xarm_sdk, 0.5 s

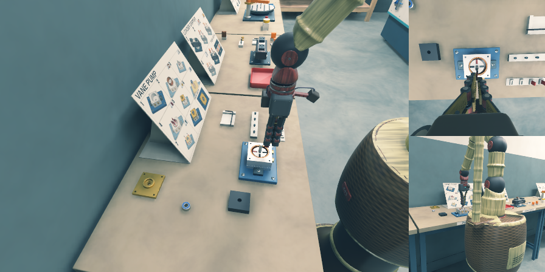R 458 -56 115, 0 0 -100, -7 -100 0, 3. Camera 585 487 613, 11 -73 -67, -99 -11 -4
arm.set_servo_cartesian([457.6, -56.2, 114.9, 179.9, 0.3, -4.0])
arm.set_gripper_position(17)

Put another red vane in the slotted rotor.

arm.set_servo_cartesian([457.0, -56.7, 107.2, 179.9, 0.0, -4.0])
arm.set_gripper_position(0)
